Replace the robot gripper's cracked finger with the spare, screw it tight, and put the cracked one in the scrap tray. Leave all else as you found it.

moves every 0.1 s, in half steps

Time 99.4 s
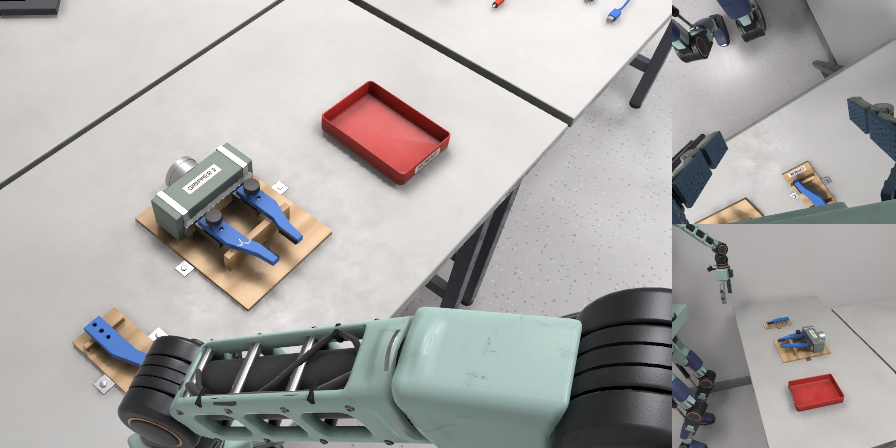C554 R474705307500600500416500446138e542584283

hold
B503498500
B509493500
B518486500
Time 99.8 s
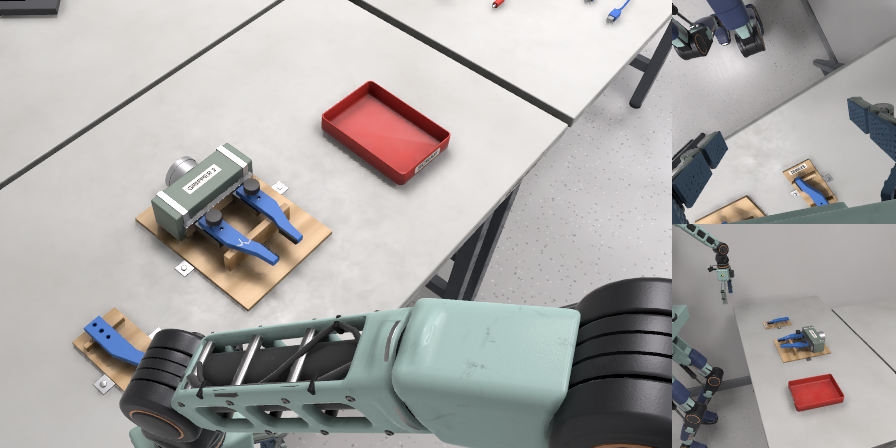C554 R475705309500600500416500446138e542584285

B528480500
B536474500
B541470500
B544467500
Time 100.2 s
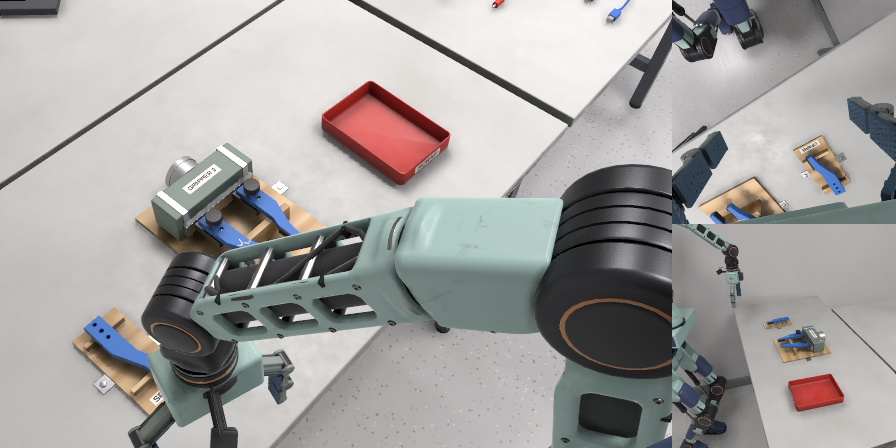C554 R476705329500600500416500446138e544584303

B546466500
B546467500
B543469499
B538472499
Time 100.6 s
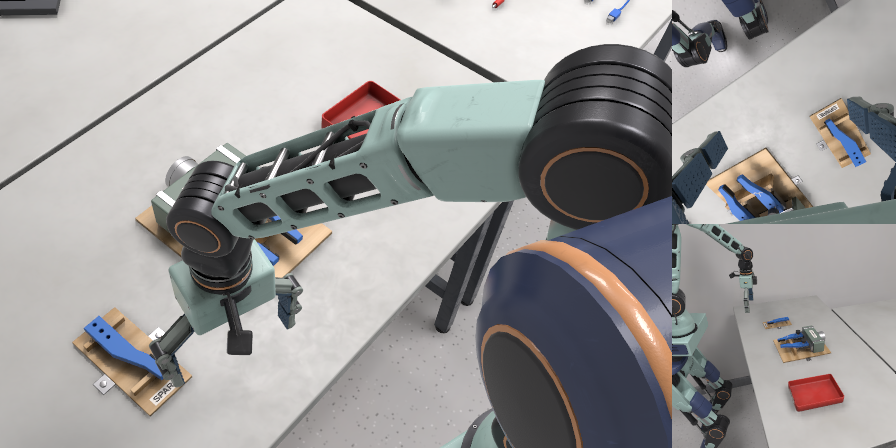C554 R478705354500600499415500447138e545584328

B532475500
B525481500
B516488500
B507496500
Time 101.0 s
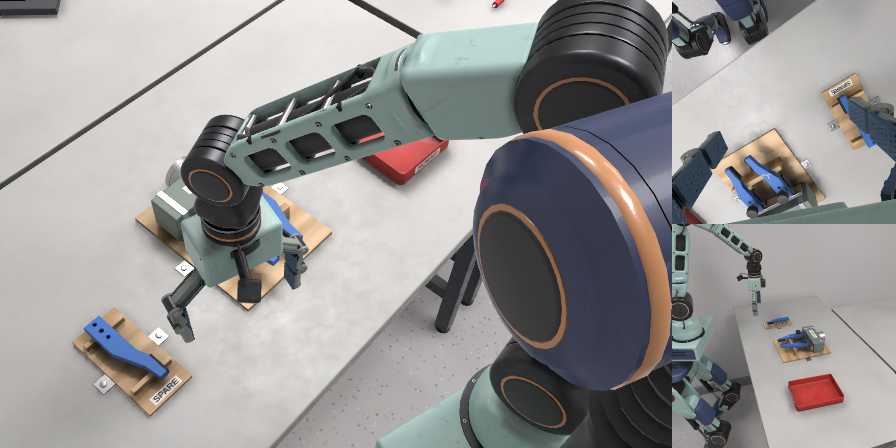C554 R479705366500600499415499447138e546584342

hold
hold
hold
hold
R501500502500502500460
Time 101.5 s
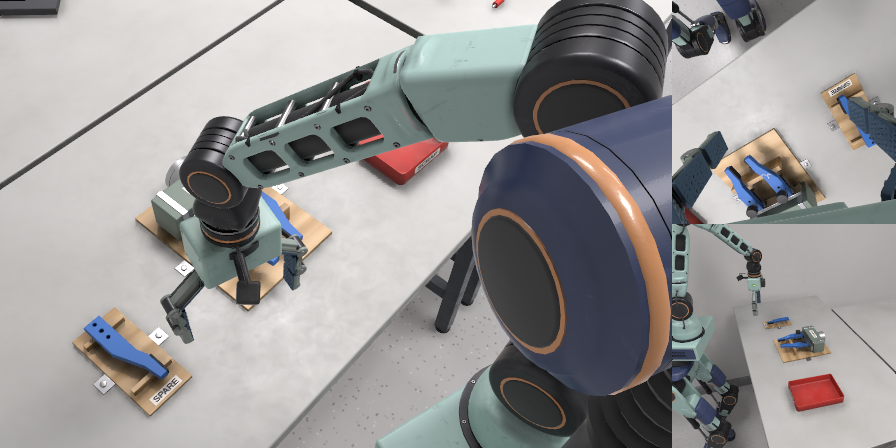C554 R479705365500600500415500447138e546584342

R499500503500504500460
R498502505500508500460
R497502508500512500460
R495502513500516500460
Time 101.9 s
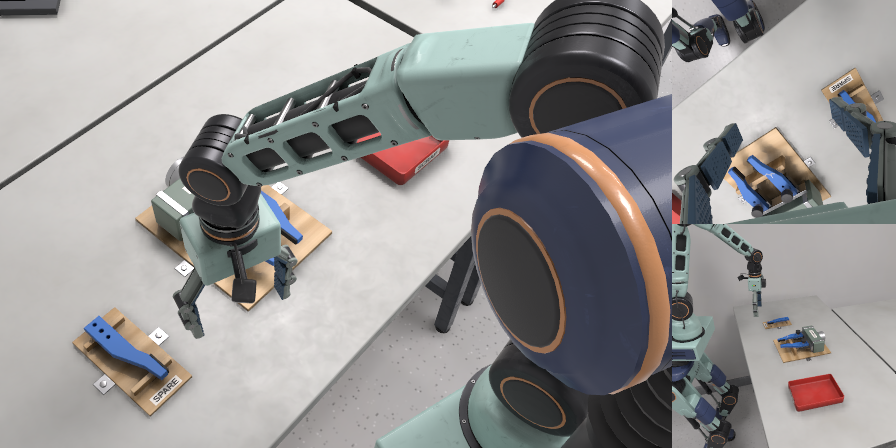C554 R478705366500600500412500452101e546584343

R496502515500518500460
R496502520500522500460
R494502520500526500468
R494502525500528500500
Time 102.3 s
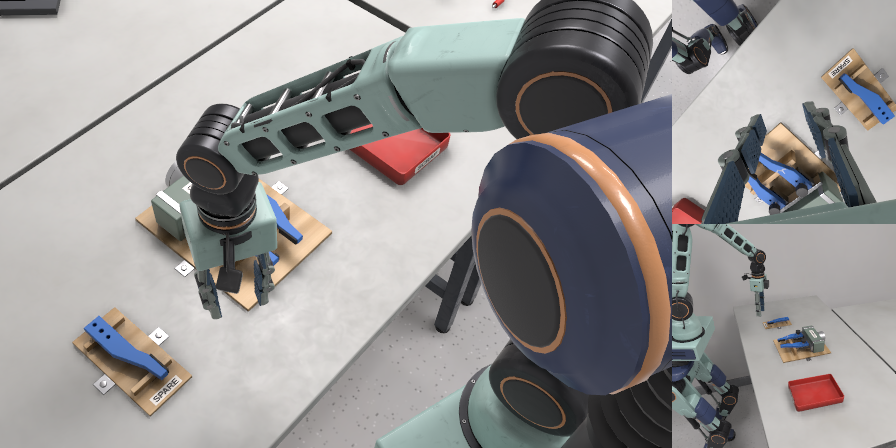C554 R477705370500600499406500467043e544585344

R494504525500530500500
R493504528500534500500
R493504528500534500500
R493504528500534500500
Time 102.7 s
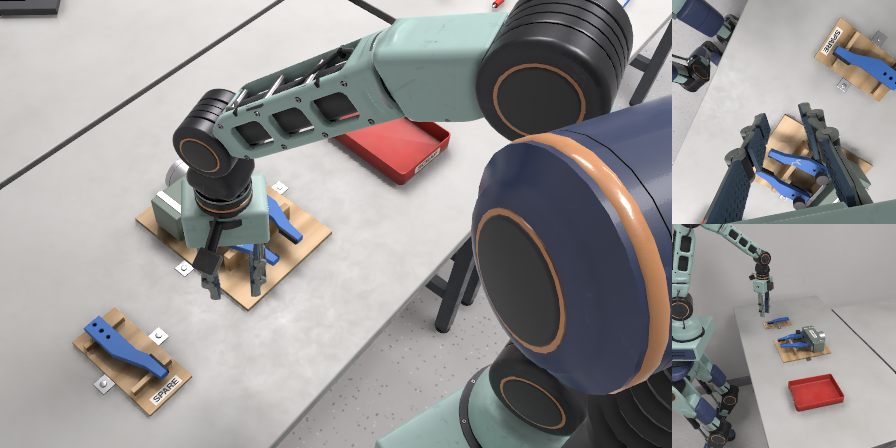C554 R476706376500600499400500491040e541586347

R492502530503534501500
R492504530503536501500
R492504530500536500500
R492504530500536500500
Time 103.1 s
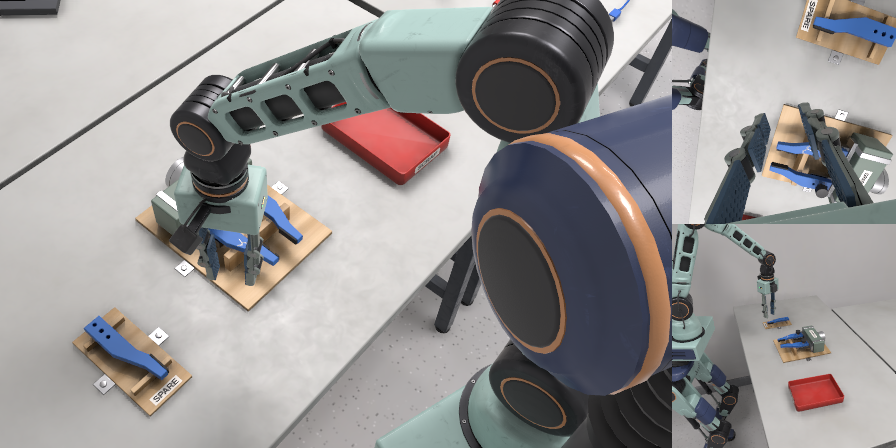C554 R474707383500600500402500518040e538587350

R492506530500534500500
R492504530500534500500
R494504529500536500500
R493506528503536501500
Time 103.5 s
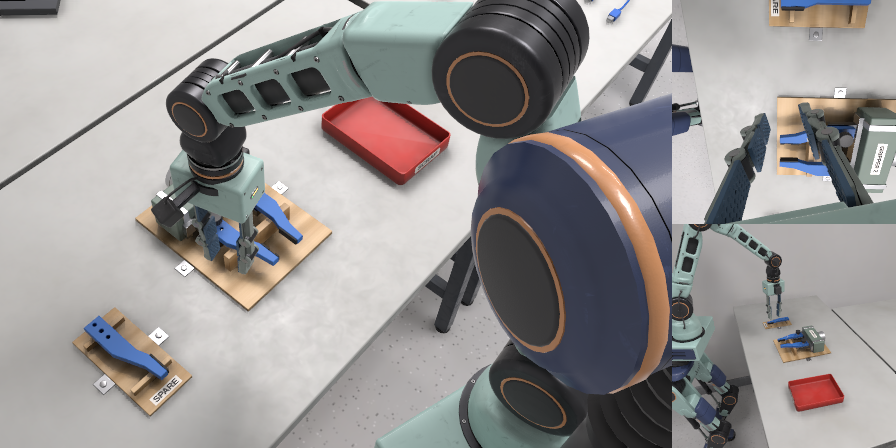C554 R473708389500600499410500544040e535589353

R491506528503536501500
R491504528500534500500
R491502528500534500500
R491502528500536500500
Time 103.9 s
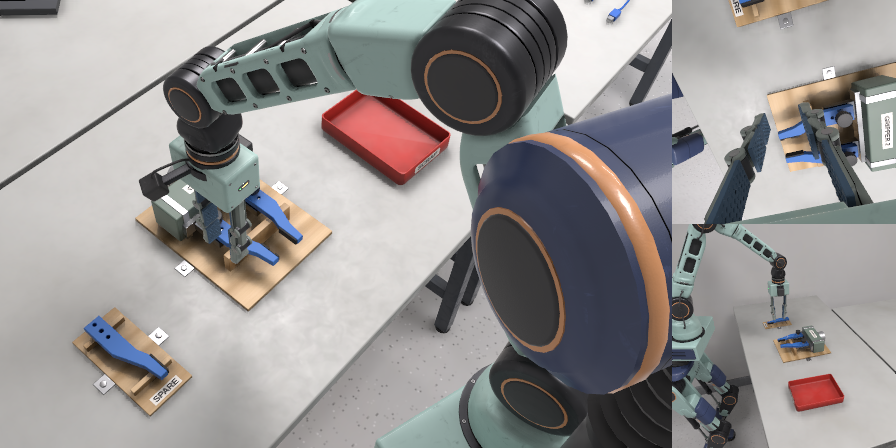C554 R471709396500600500425500566040e532591355

R493504528500536500500
R492504530500536500500
R492504530500534500500
R492504530501536502500
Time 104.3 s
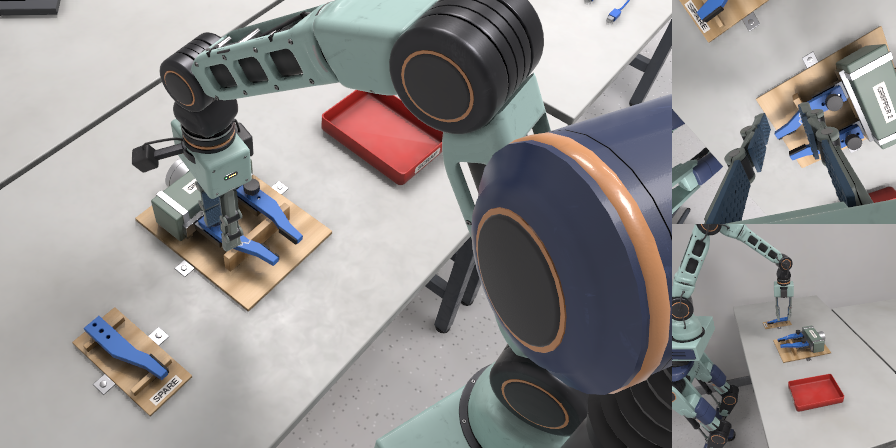C554 R469710402500600499446500584040e528593358

R491504528503536501500
R493502528502534499500
R491504528500534500500
R494506529500534500500
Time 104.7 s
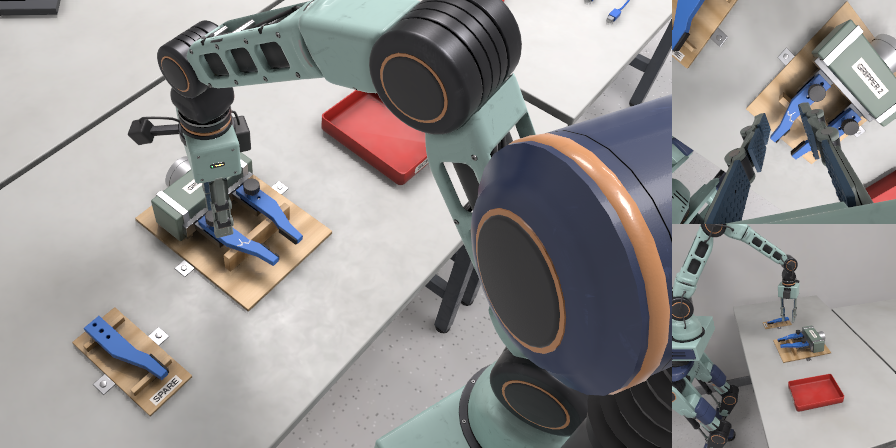C554 R467710408500600500471500596040e525596360

R493504528500534500500
R492504526501534502500
R492504526501532502500
R494504525500528500500
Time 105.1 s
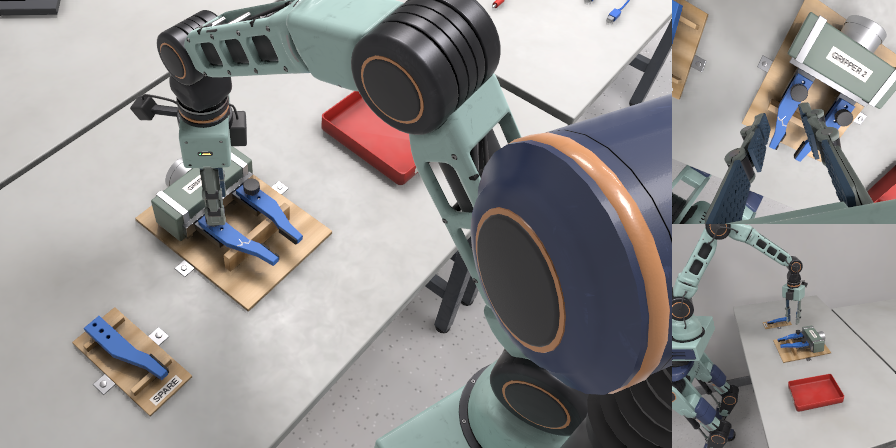C554 R466711414499600500495500600040e521598362

R493504523500526500500
R496504520502524499500
R497502517502522499500
R495500513500516500500
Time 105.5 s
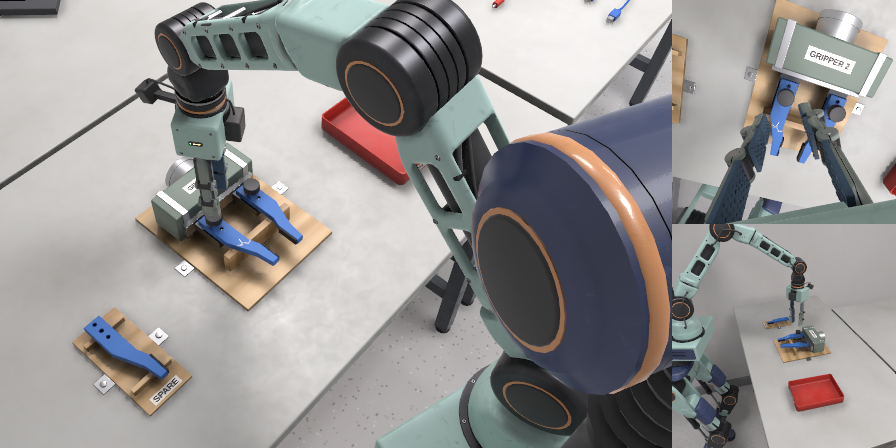C554 R465712419500600500514500599040e519601363

R496502511500512500500
R499502507500508500500
R500500504500506500500
hold
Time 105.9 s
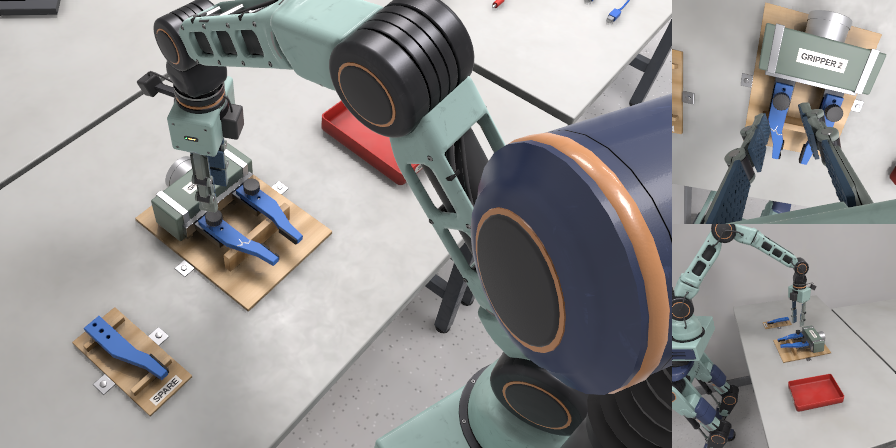C554 R464712420500600500521500598040e517602364

R500500500
hold
hold
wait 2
R497510499500508500500
